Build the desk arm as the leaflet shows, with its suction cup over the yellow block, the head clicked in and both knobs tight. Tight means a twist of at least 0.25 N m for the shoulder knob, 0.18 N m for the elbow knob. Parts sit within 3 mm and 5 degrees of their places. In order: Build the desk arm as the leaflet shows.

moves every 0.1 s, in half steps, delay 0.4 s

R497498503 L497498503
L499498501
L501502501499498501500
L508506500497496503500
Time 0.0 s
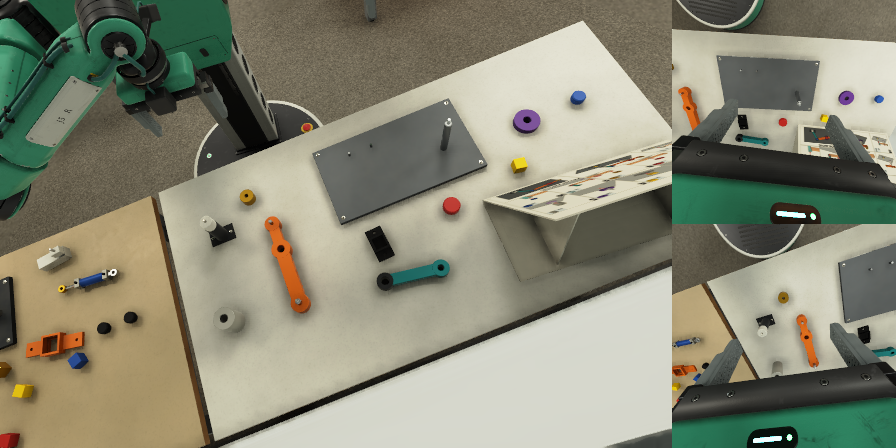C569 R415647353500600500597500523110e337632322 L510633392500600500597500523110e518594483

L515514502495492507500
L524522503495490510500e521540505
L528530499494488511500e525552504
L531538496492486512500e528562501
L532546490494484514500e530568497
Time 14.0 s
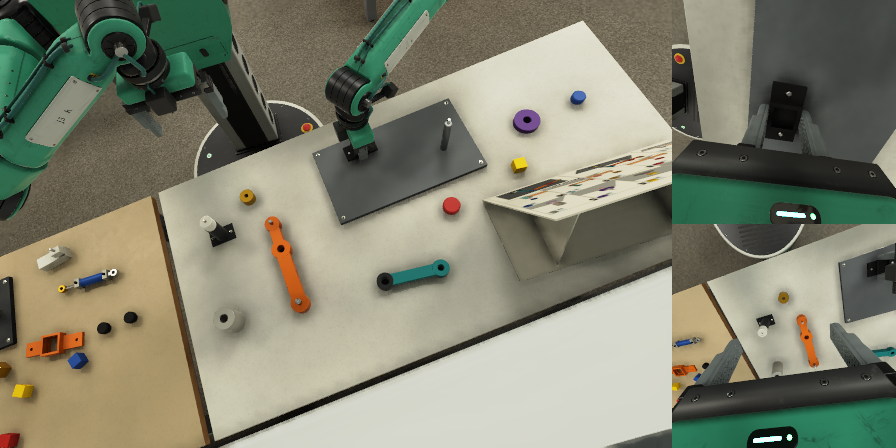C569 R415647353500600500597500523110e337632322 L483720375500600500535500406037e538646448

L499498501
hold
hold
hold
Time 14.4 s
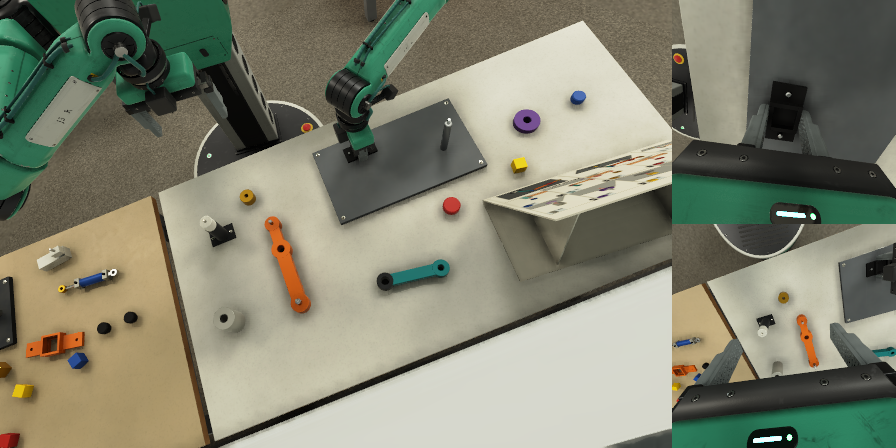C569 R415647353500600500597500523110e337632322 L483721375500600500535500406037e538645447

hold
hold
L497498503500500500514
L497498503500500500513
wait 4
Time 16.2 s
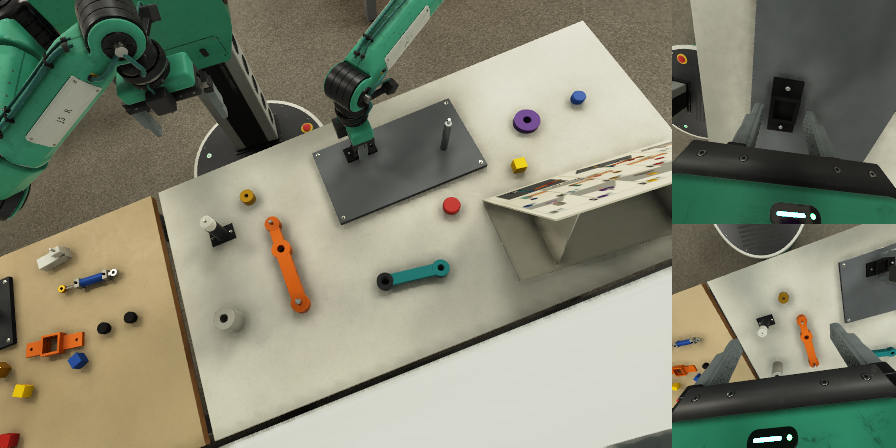C569 R415647353500600500597500523110e337632322 L483713375500600500534500406050e538644449

L558428493500502500500
L563430492500504500500
L567438491
L573446488500504497497
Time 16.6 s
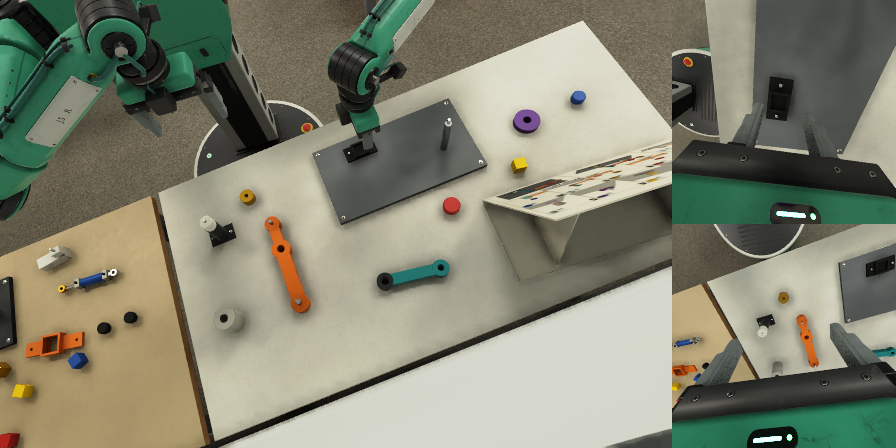C569 R415647353500600500597500523110e337632322 L489700374500600500532500405050e538642454

L579460486500504497497
L583474484
L586488484500502500500
L587494483
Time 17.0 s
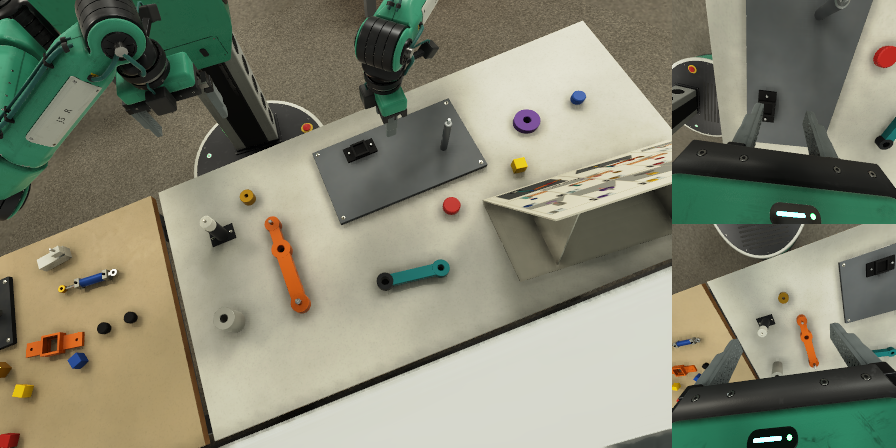C569 R415647353500600500597500523110e337632322 L503686372499600500530500405049e537641458

L590496483499504499500
L592496482
L592496482
L592498482500502497500e500492476
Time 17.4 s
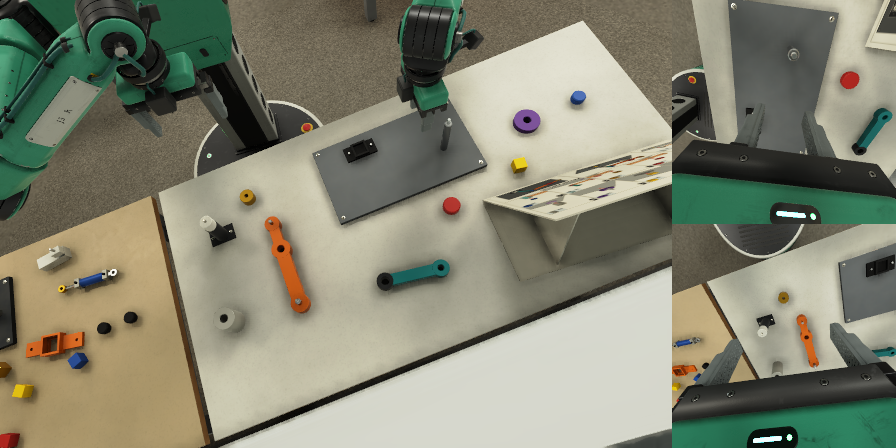C569 R415647353500600500597500523110e337632322 L521682369499600500527500404047e537641459

L590504480500504497500e499490472
L587510480499504499500
L582524483
L574540487499502499500
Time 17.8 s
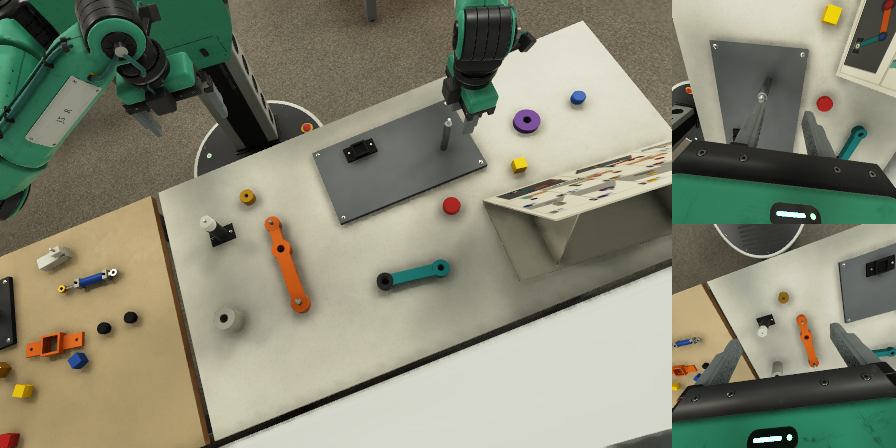C569 R415647353500600500597500523110e337632322 L541681365499600500526500403047e538641456

L564558490500504497500
L553568493500504497500
L536570495
L524570497499502499500
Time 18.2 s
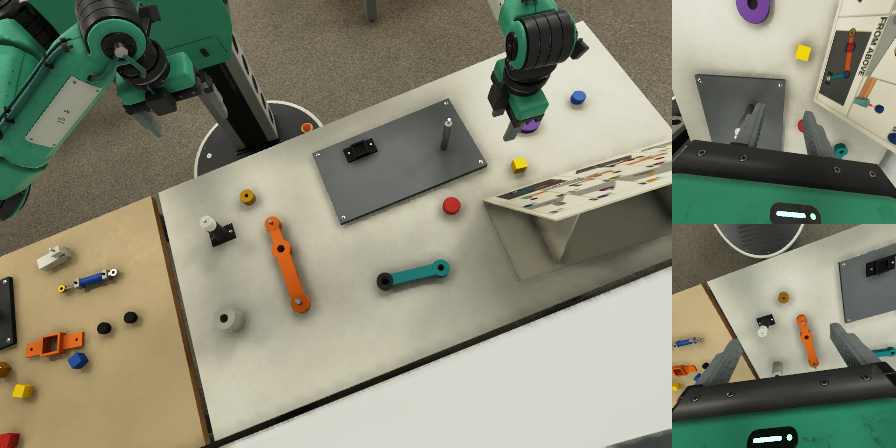C569 R415647353500600500597500523110e337632322 L559685361499600500524500403047e538640451

L513564496499504499500
L503554497
L497542500499502499500
L497530503
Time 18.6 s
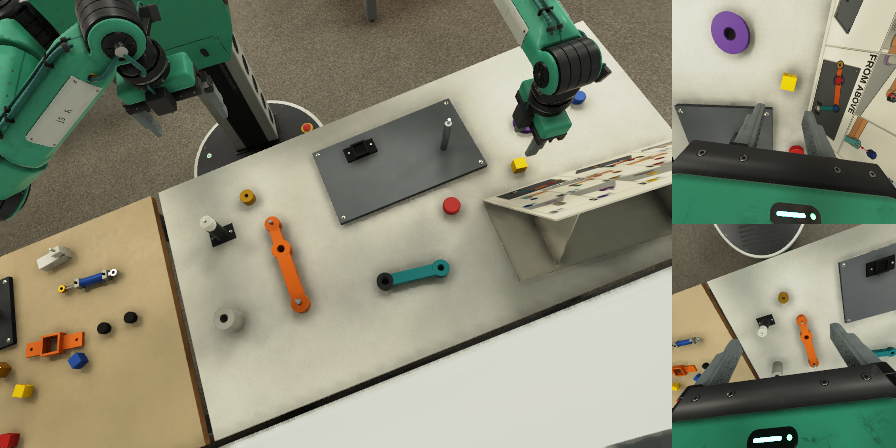C569 R415647353500600500597500523110e337632322 L570699359499600500521500402047e538643447

L498520504500502500500
L499512501
hold
hold
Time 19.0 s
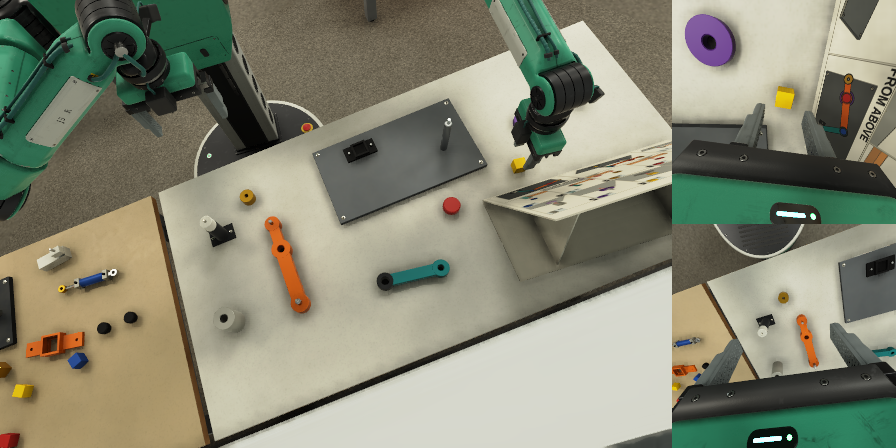C569 R415647353500600500597500523110e337632322 L571711359500600500519500402047e538644446

L499496501
hold
L499498501
L500506503
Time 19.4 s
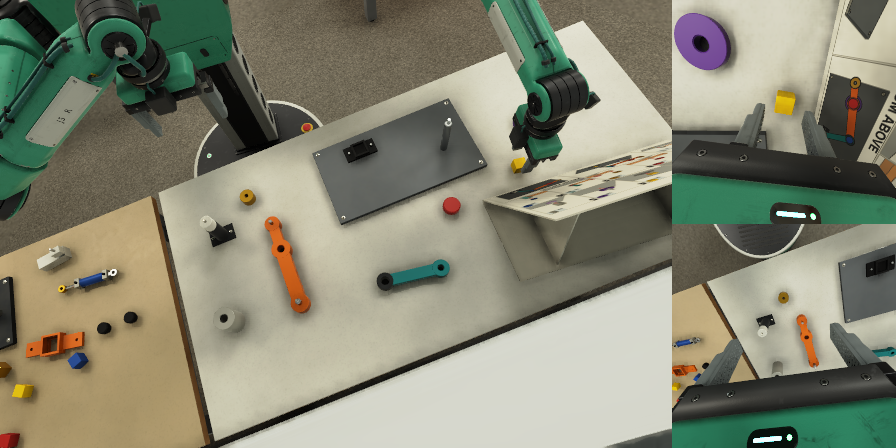C569 R415647353500600500597500523110e337632322 L571713359500600500519500402047e538645446

L501514504
L503520503e501500489
L501522501e501498486
L500522503
L497518503
L497510503
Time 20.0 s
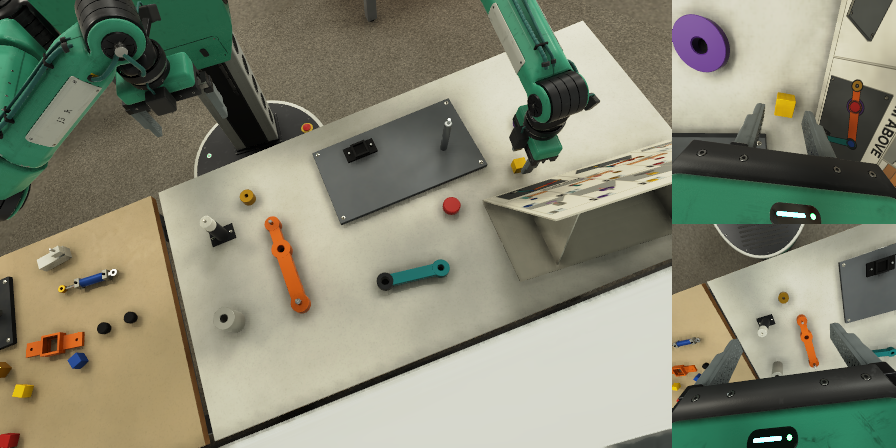C569 R415647353500600500597500523110e337632322 L572716359500600500518500402047e538645445

hold
hold
L499496501500500500460
L499496501500500500460
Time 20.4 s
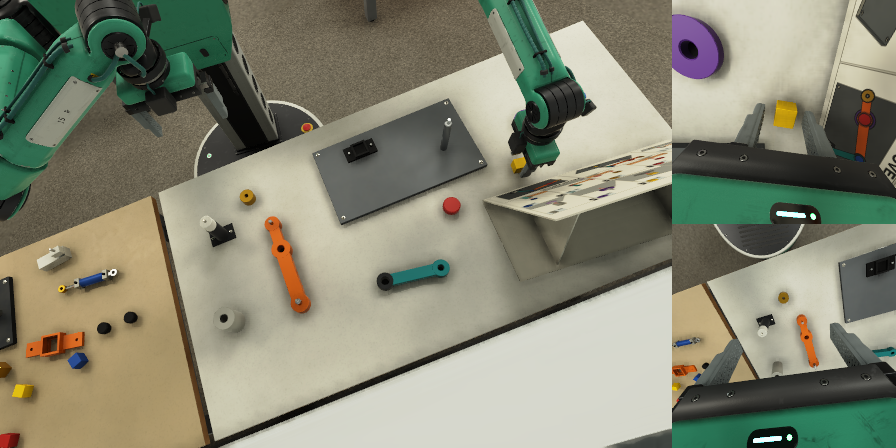C569 R415647353500600500597500523110e337632322 L572720359500600500519500402047e538645445

L497496500500500500463
hold
hold
hold
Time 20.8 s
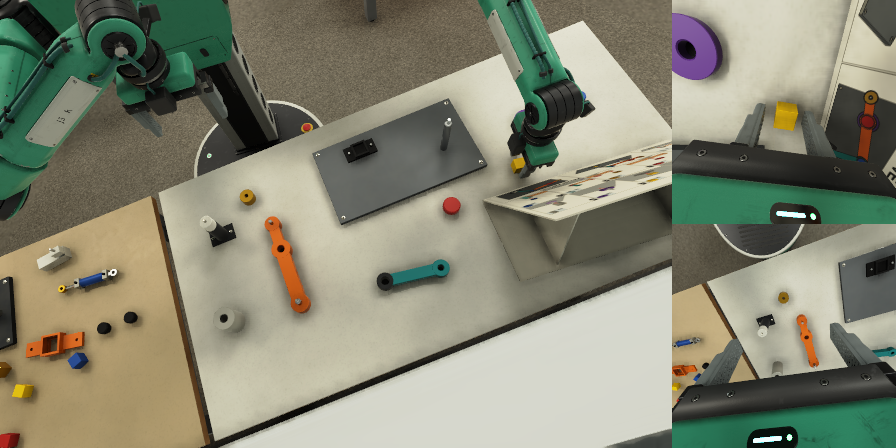C569 R415647353500600500597500523110e337632322 L572721360500600500519500402037e538645445

L499492501
L499486501
L499476501499498499500
L497468503
L497456503500498500500
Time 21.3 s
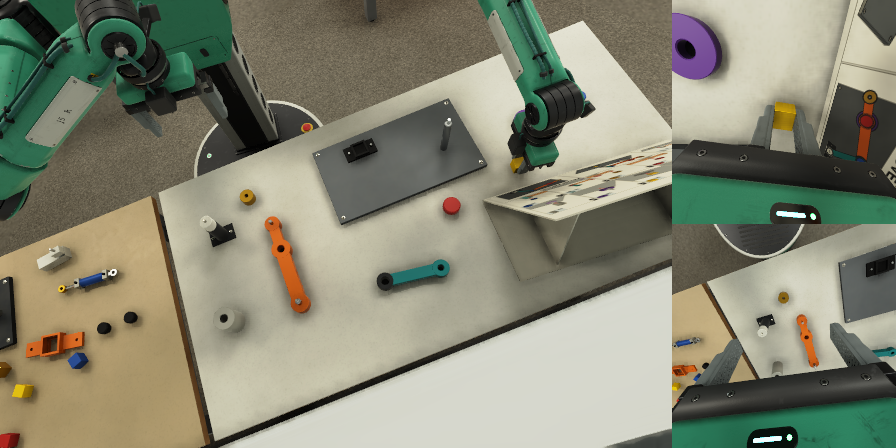C569 R415647353500600500597500523110e337632322 L572721359499600500519500402024e538645444

L497444500500498500500
L494432503500496500500
L488424505
L480414505500498500500
